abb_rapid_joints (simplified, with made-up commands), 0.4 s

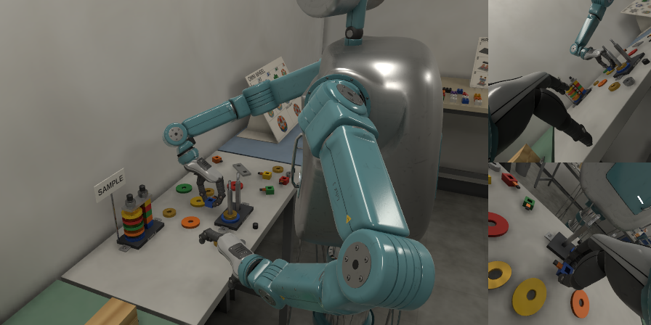R joints 69 2 -84 46 96 -99 -129, 426 -56 42, 0 0 -100, -99 12 0, 21, tips 15 29 124, 21 65 126, 4 66 125. L joints -53 60 -6 125 53 24 -22, 274 250 82, 55 -33 -77, -66 40 -64, 96, tips 15 12 123, 21 -106 124, 4 -106 125. Torso joints 352. Base. Camera -36 970 710, 30 -85 -44, -94 -33 0
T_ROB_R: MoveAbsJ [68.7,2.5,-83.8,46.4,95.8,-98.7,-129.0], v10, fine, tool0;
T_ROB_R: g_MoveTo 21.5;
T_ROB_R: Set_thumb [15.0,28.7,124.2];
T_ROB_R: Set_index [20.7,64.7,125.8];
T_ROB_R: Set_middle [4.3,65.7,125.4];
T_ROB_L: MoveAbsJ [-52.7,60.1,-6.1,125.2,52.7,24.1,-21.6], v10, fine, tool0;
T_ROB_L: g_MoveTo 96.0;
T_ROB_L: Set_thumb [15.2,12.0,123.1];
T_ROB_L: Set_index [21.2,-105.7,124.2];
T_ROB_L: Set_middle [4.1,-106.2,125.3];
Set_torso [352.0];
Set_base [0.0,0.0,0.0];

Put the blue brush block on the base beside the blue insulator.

T_ROB_R: MoveAbsJ [71.9,9.0,-78.5,57.5,99.1,-101.0,-116.3], v150, fine, tool0;
T_ROB_R: g_MoveTo 6.9;
T_ROB_R: Set_thumb [16.0,40.2,121.0];
T_ROB_R: Set_index [20.3,56.1,123.6];
T_ROB_R: Set_middle [4.4,62.3,124.6];
Set_base [-0.1,0.1,0.0];
